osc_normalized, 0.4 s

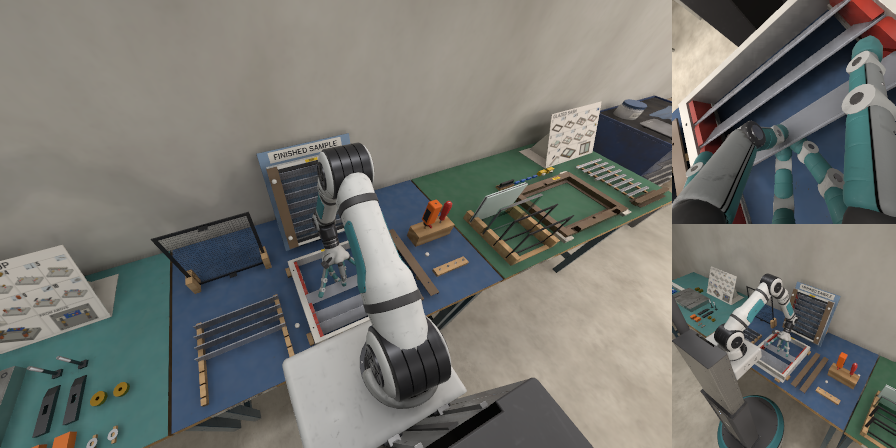R 401 -45 59, -67 -2 -74, 74 -2 -67, 0, tips 0 -6 145, 98 -32 142, 6 7 147, -5 7 147, -89 -29 145. Base. Camera 14 156 922, 59 -26 -77, -40 -92 0

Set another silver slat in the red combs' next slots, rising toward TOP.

[-0.021, -0.002, -0.018, 0.013, -0.012, -0.011, 0.90, 0.000, 0.000, 0.000, 0.000, 0.000, 0.000, 0.000, 0.000, 0.000, 0.000, 0.000, 0.000, 0.000, 0.000, 0.000, 0.000, 0.000, 0.000]
